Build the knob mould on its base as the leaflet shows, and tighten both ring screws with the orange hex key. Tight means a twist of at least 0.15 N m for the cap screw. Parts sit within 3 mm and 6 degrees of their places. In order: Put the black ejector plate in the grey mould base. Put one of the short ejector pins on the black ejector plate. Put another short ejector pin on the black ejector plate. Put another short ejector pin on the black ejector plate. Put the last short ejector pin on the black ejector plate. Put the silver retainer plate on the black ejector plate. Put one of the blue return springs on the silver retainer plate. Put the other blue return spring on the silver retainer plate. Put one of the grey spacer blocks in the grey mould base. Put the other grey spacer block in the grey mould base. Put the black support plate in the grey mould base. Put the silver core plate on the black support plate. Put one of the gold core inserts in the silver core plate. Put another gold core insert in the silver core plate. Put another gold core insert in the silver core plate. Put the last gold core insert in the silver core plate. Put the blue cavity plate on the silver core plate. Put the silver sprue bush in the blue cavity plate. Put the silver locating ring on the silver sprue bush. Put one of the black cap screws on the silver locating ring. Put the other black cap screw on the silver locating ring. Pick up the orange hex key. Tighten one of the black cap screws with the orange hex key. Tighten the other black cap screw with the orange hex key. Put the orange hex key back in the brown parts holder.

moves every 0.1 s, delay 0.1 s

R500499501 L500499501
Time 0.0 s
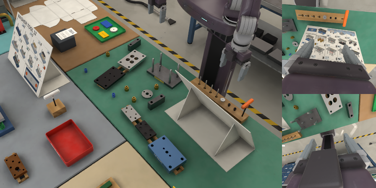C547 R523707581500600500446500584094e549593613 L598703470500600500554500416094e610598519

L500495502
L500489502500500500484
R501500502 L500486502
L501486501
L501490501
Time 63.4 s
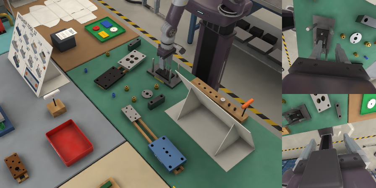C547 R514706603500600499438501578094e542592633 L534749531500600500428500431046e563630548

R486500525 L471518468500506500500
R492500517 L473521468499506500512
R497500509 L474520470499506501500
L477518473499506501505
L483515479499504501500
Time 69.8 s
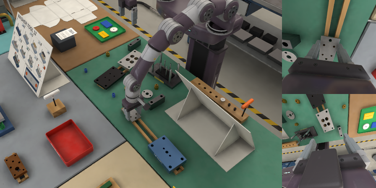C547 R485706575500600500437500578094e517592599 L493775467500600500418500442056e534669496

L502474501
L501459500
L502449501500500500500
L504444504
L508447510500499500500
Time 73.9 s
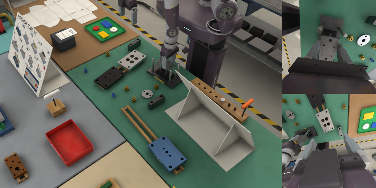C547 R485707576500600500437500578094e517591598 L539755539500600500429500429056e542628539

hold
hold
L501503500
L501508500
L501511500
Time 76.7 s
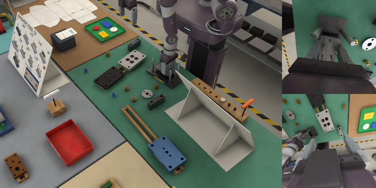C547 R485706576500600500437500578094e517591598 L540765539500600500429500429056e538638539

L501508500
L501511500
L500510500
L501508500
L501504500
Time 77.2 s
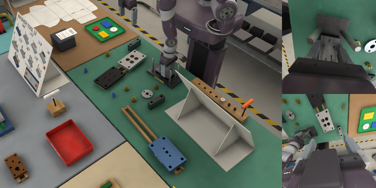C547 R485706576500600500437500578094e517591598 L539770539500600500429500429056e536643539

L501501500
L501500500
hold
hold
L501499500
hold
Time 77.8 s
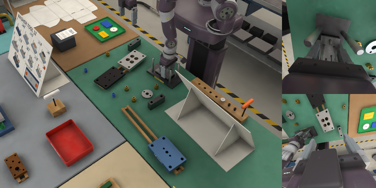C547 R485707576500600500437500578094e517591598 L539771539500600500429500429056e535644539

hold
hold
L501500500500500500516
hold
hold
L501499500
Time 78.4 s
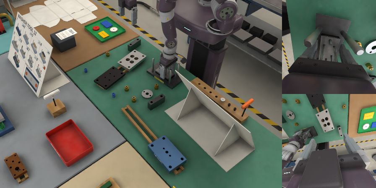C547 R485706576500600500437500578094e517591598 L539771539500600500429500429072e535644539

hold
hold
R499506492500501500497 L501489501
R497514482500503500490 L501477501
R495523472500504500500 L501463499
R493529464500505500493 L501453496
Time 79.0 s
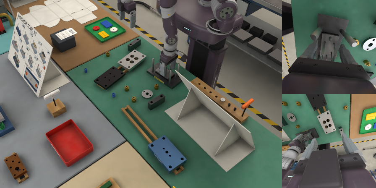C547 R484711571500600500439500579084e514593595 L540764539500600500429500429072e537639539

R492531459499506500500 L505449488
R491531457499506501493 L511452481
R491532457499506501500e490516478 L519458476e517459478
R491534458499506501493 L525464472e513465474
R490535458499506500500 L528475467e523475471
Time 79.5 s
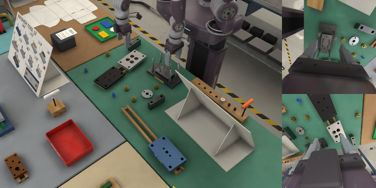C547 R479728548500600501448500586063e502608575 L545739530499600500429500429072e550614532

R491535456499506500494 L531483463e529484468
R490534456499506501500 L537488462e534489468
R488532457499506501493 L540489462e538490471
R488531459498506501500 L540490463e540492475
R489530461498506501493 L540492465e541495480
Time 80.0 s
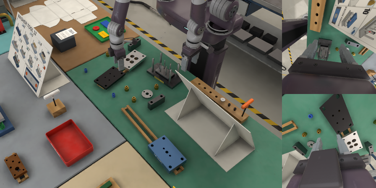C547 R472749523501600501459499591050e496635555 L566731508499600501429500429072e570604511

R488530461499506501500 L544495469
R488530461499506500496 L548498474
R490526468498505500500 L550501480
R493521478498504501500 L550503484
R496515488 L549506489
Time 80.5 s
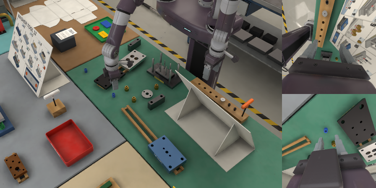C547 R467763505501600501468499595039e494655548 L589733497498600501429499429072e588605502

R498511495 L546508493
R499506499 L536506496
R500503501 L524503497
R500502501 L513500499
hold
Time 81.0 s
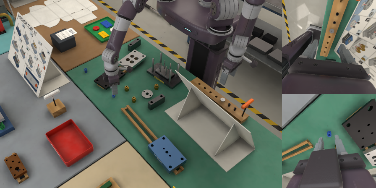C547 R467767503500600500469500595039e494663547 L607737494499600500429499429072e606610501

hold
hold
hold
R500507502
R500514502
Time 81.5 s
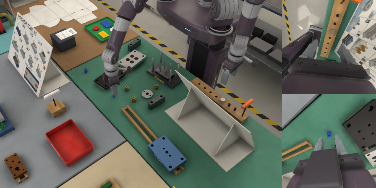C547 R467768503500600500469500595039e494664547 L608736494500600500429500429072e606610503

R500517502
R500516501 L500499501
R500512502
R500507502
R500504502
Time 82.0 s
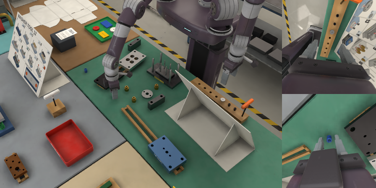C547 R466776503500600500469500595039e494672547 L608736494500600500429500429072e606610503

R501502501
R501501501
hold
hold
R500499502500500500461
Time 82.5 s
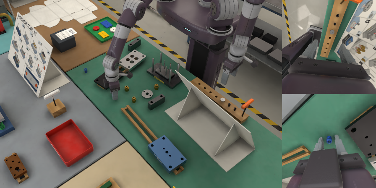C547 R467778503500600500469500595039e494673547 L608736494500600500429500429072e606610503

hold
hold
hold
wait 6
R506490504500503500500
R515481508500507500500
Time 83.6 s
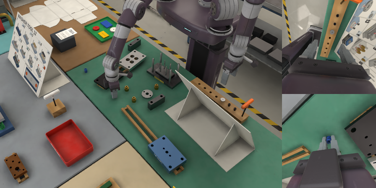C547 R467777503500600500469500595016e494673547 L608736494500600500429500429072e606610503

R528475511500511500500
R539472515500515499500
R544471517500518499500
R545471518501518499500
R545471519501518499500
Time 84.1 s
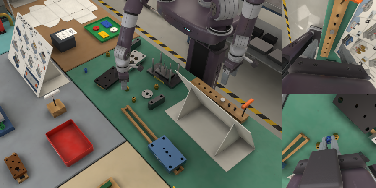C547 R482765509499600499492501600016e501651546 L608736494500600500429500429072e606610503

R546470520501518499500
R546470519501518499500
R545471518501518499500
R544470517500518499500
R543468517500517499500
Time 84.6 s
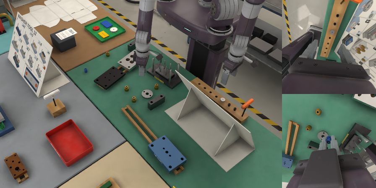C547 R509748520499600500529500596016e520626551 L608736494500600500429500429072e606610503

R542468518501517499500
R543470519501518499500
R545474518501518499500
R546481518501518499500
R542503516500516499500
